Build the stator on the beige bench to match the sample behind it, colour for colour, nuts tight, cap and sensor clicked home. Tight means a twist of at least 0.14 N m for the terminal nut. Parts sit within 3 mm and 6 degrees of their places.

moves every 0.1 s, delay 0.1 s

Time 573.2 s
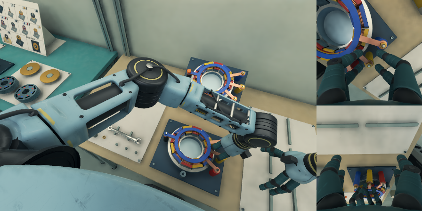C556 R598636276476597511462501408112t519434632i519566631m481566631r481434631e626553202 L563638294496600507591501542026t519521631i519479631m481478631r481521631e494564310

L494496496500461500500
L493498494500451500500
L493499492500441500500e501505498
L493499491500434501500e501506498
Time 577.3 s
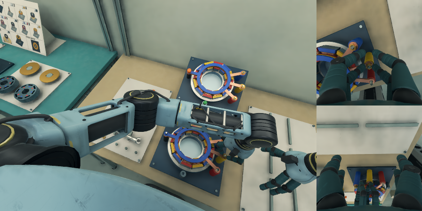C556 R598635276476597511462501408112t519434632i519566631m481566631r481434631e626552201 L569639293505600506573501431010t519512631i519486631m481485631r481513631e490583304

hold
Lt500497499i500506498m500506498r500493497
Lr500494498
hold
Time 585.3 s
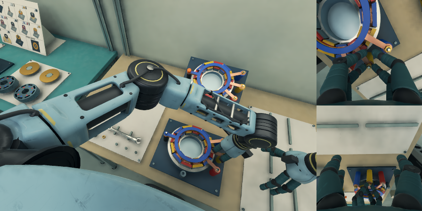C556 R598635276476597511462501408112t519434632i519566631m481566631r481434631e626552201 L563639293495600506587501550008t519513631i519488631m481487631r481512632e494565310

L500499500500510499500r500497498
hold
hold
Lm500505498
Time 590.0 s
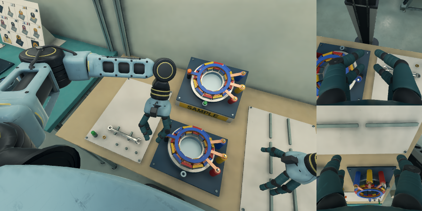C556 R598635276476597511462501408112t519434632i519566631m481566631r481434631e626552201 L495618300493576435401501513020t519518631i519482631m481482631r481518631e422565321

L436509516485465499500
L434511516485465498500
L435513515485465497500
L437515514486466495500
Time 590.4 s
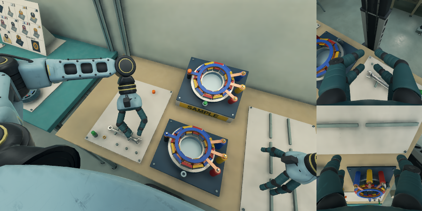C556 R598635276476597511462501408112t519434632i519566631m481566631r481434631e626552201 L477621305521564426403501474020t519518631i519482631m481482631r481518631e401561307

L439517514487467494500
L443519513488469494500
L448519511490470494500
L456519509492473494500
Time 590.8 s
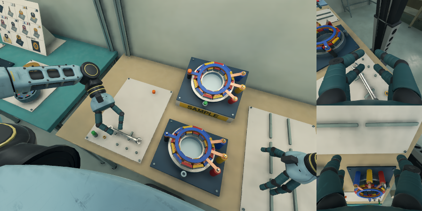C556 R598635276476597511462501408112t519434632i519566631m481566631r481434631e626553201 L462625310547553429416501445020t519518631i519482631m481482631r481518631e393558298

L463519507493475494500
L470519505495478495500
L475520503496480495500
L480521501497482496500
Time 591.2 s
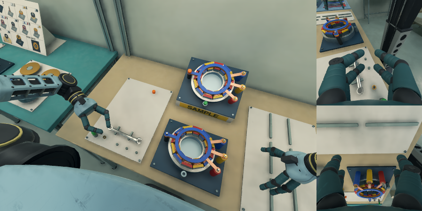C556 R598635276476597511462501408112t519434632i519566631m481566631r481434631e627553201 L449631313571542443437500422020t519518631i519482631m481482631r481518631e390556293

L483522501498483496500
L487521501498486497500
L491519501499489498500
L494516501499492498500e501513497
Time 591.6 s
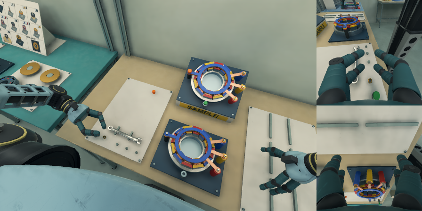C556 R598635276477597511462501408112t519434632i519566631m481566631r481434631e627553202 L444637314580537454450500413020t519518631i519482631m481482631r481518631e390558293

L496515500500493499500e499515494
L496515499500494499500e499515492
L497512498500495499500
L498510498500496499500
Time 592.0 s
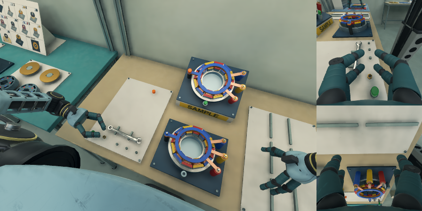C556 R598635276477597511462501408112t519434632i519566631m481566631r481434631e626552201 L443642315585535461458500409020t519518631i519482631m481482631r481518631e390562291

L499506498
hold
hold
hold
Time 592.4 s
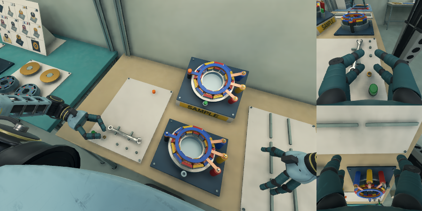C556 R598635276477597511462501408112t519434632i519566631m481566631r481434631e627552201 L442645315586535463461500408020t519518631i519482631m481482631r481518631e390564291

hold
hold
L501500499
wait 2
L501501498
L501503498500501500500
L501506498
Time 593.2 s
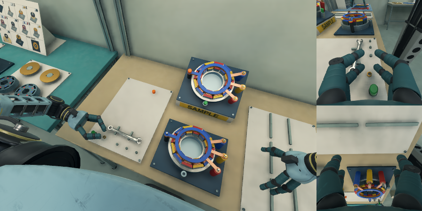C556 R598635276477597511462501408112t519434632i519566631m481566631r481434631e627552201 L443645315586535463460500408020t519518631i519482631m481482631r481518631e391564291

L500508499500502500500
L500510499500503501500
L499511499500503501500
L500511499500503500500
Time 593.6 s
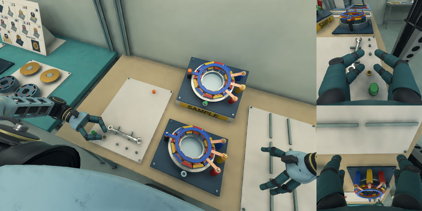C556 R598635276477597511462501408112t519434632i519566631m481566631r481434631e627552201 L443648315585535461458500409020t519518631i519482631m481482631r481518631e392567291

L500511499500503500500
L500510499500503500500
L500510499500503500500
L501509499500503500500
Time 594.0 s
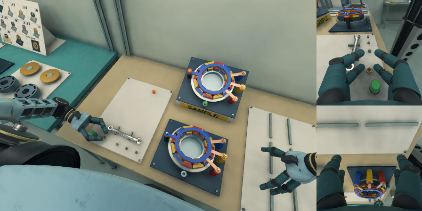C556 R598635276477597511462501408112t519434632i519566631m481566631r481434631e627552201 L443651314584534458455500411020t519518631i519482631m481482631r481518631e394572292

L500508499
hold
L500502499501501501500
hold
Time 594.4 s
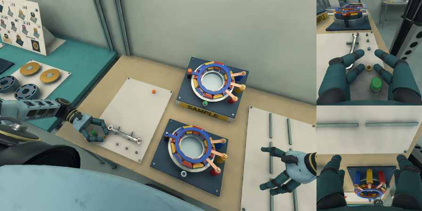C556 R598635276477597511462501408112t519434632i519566631m481566631r481434631e626552201 L443653314583534456454500411020t519518631i519482631m481482631r481518631e395574292

hold
hold
L499500499500502500500
L499500500500504500500t500495500i500505500m500505500r500495500
Lt500496499i500504499m500504499r500496499
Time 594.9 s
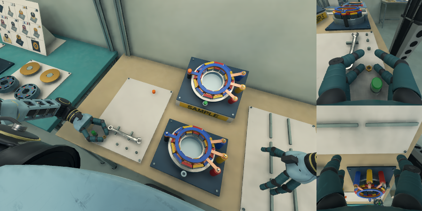C556 R598635276477597511462501408112t519434632i519566631m481566631r481434631e627552202 L443653315582535455452500412020t519518631i519482631m481482631r481518631e395574293

Lt500494498i500508497m500509497r500491497
L499500499t500494498i500508497m500509497r500491497
hold
hold
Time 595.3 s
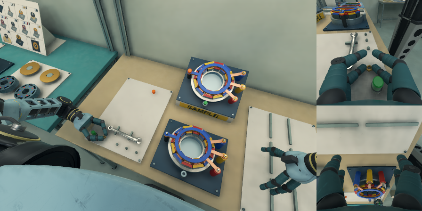C556 R598635276477597511462501408112t519434632i519566631m481566631r481434631e626552201 L442653315581535453450500413007t519512630i519489629m481487630r481513630e395574293

Li500502500
hold
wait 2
L500499499t500501500i500499500m500505498r500496498
Lt500502501i500498501m500504499r500497499
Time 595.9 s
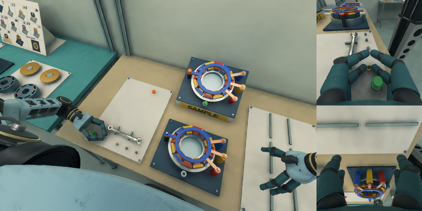C556 R598635276477597511462501408112t519434632i519566631m481566631r481434631e626552201 L442653315581535453450500413000t519509629i519493628m481487630r481512630e395574293

L500498499i500497501m500503499
Lr500497499
L500498500t500501500
L501498499m500502499r500498499
